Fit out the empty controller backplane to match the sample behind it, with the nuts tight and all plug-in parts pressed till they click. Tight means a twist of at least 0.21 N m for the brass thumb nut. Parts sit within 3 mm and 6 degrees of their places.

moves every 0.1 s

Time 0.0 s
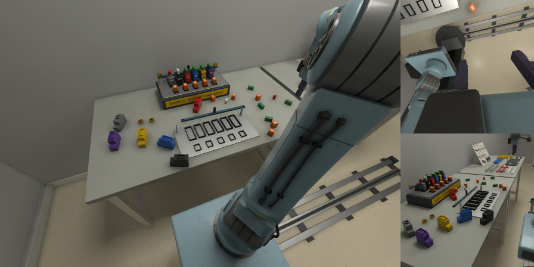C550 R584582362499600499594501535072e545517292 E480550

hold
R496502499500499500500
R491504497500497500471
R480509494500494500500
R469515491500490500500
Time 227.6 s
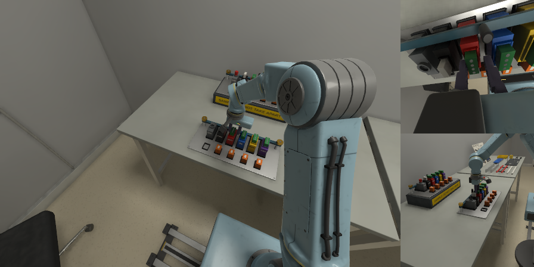C550 R534635366499600500591501458028e545536300 E524550

hold
R498500501
R496499502
R497493502
R500486500
R504474499500501500500
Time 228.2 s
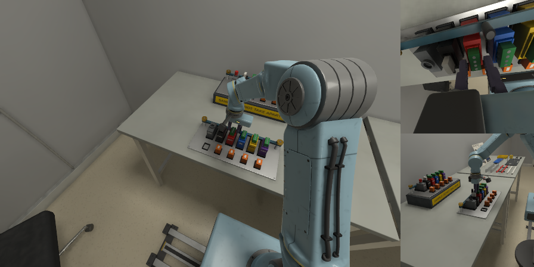C550 R533633366499600499591501458028e545535299 E524550

R510467499500503500500
R529478498500510500500
R547495498499516500507
R557506498499519500500
R559509496500520500500
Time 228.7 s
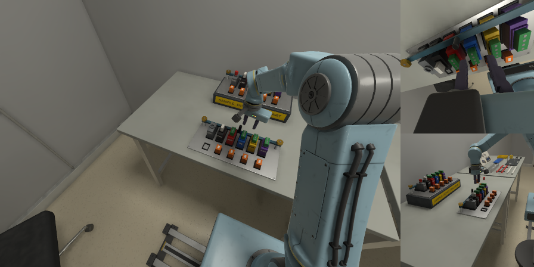C550 R551624365499600499580500440035e552532295 E524550

R559511495500521500500
R560511496500521500500
R559511496500520499500
R560511496500521499500
R560511496500521500500
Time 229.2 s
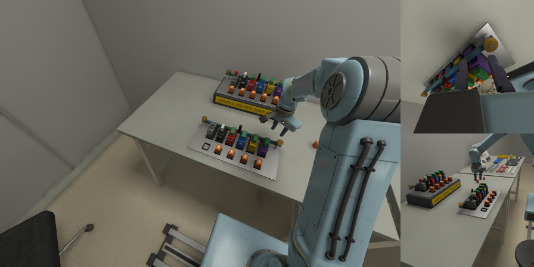C550 R584629363499600499551500414035e563534298 E524550

R559511497501520500500
R561511496501521500500
R560511496500521500500
R560511496500520499500
R558511496500520499500
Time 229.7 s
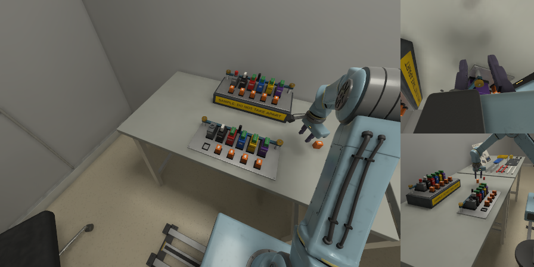C550 R616635361500600500515500401035e577541303 E524550

R552511496500518500500
R543510497500515500500
R529510499500510500500
R515510499500505499500
R505506500
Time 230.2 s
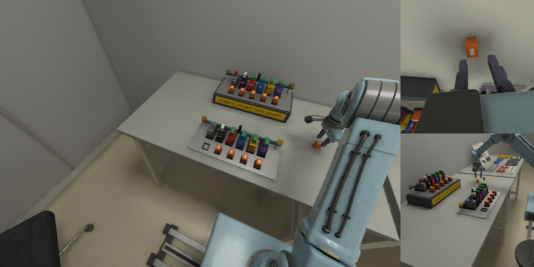C550 R635641360499600500492500400035e587550308 E524550

R501502500
hold
hold
hold
R501503501500503500500
R502507502500505501500
